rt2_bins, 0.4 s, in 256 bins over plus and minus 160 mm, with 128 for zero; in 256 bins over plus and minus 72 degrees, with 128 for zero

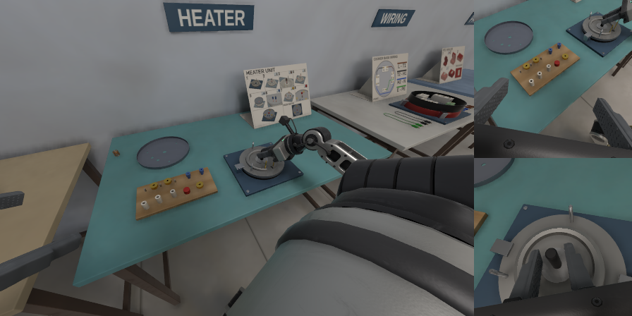R 375 -458 871, 76 12 -64, 15 -99 0, 30. L 356 64 1062, 38 -70 -60, -92 -36 -17, 110. Base. Head -43 41. Camera 101 -58 1262, 54 -52 -66, -69 -73 0

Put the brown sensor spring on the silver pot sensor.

0 128 128 138 128 128 128 186 128 128 128 128 128 128 0 128 128 128 128 128
